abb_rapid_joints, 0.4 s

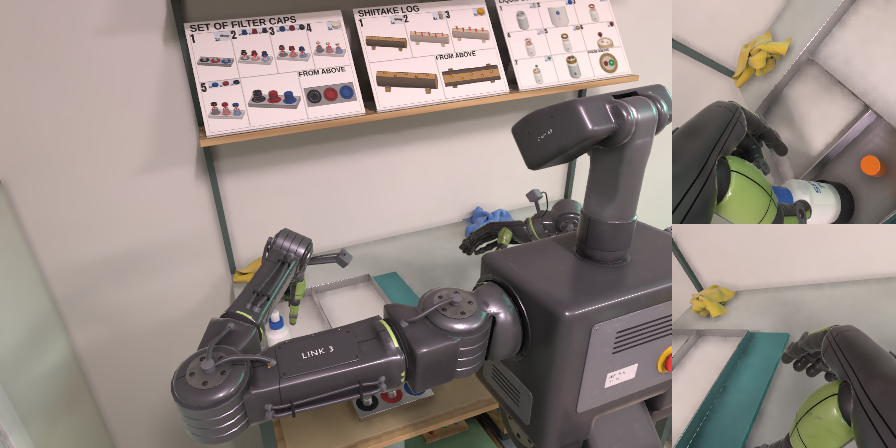R joints 38 57 -37 130 -120 50 -102, 432 -88 163, -1 79 -61, 100 1 0, 83, tips 15 -3 124, 21 95 125, 4 96 125, -12 97 121, -27 95 107. L joints 98 92 -89 127 71 -69 26, 400 391 159, 1 17 -99, -99 14 1, 29, tips 15 -16 125, 15 -77 125, 6 -44 74, -10 -40 66, -22 -39 59. Torso joints 404. Base. Camera -378 480 699, 88 -23 -41, -29 -95 -9
T_ROB_R: MoveAbsJ [37.6,56.6,-37.4,130.3,-119.6,50.5,-101.8], vmax, fine, tool0;
T_ROB_R: g_MoveTo 83.4;
T_ROB_R: Set_thumb [14.9,-2.7,123.9];
T_ROB_R: Set_index [21.0,95.4,125.4];
T_ROB_R: Set_middle [3.7,96.1,125.0];
T_ROB_R: Set_ring [-12.1,96.5,121.2];
T_ROB_R: Set_little [-27.4,94.7,107.1];
T_ROB_L: MoveAbsJ [98.3,92.1,-88.6,126.9,71.1,-69.4,26.5], vmax, fine, tool0;
T_ROB_L: g_MoveTo 29.4;
T_ROB_L: Set_thumb [15.1,-16.0,124.6];
T_ROB_L: Set_index [15.3,-77.3,125.2];
T_ROB_L: Set_middle [6.3,-43.6,73.8];
T_ROB_L: Set_ring [-9.8,-40.0,65.6];
T_ROB_L: Set_little [-21.5,-38.9,59.2];
Set_torso [403.8];
Set_base [0.0,0.0,0.0];

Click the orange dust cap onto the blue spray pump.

T_ROB_R: g_MoveTo 83.2;
T_ROB_R: Set_thumb [15.0,-2.6,123.9];
T_ROB_R: Set_index [21.0,94.9,125.4];
T_ROB_R: Set_middle [3.8,96.3,125.0];
T_ROB_R: Set_ring [-12.1,96.7,121.1];
T_ROB_R: Set_little [-27.9,96.3,106.6];
T_ROB_L: MoveAbsJ [91.3,80.8,-92.8,136.9,47.7,-80.9,49.7], vmax, fine, tool0;
T_ROB_L: g_MoveTo 27.1;
T_ROB_L: Set_thumb [15.1,-17.5,124.4];
T_ROB_L: Set_index [15.4,-76.1,125.1];
T_ROB_L: Set_middle [6.3,-43.4,74.2];
T_ROB_L: Set_ring [-9.8,-40.0,65.8];
T_ROB_L: Set_little [-21.2,-39.1,58.7];
Set_base [0.0,-0.1,0.0];
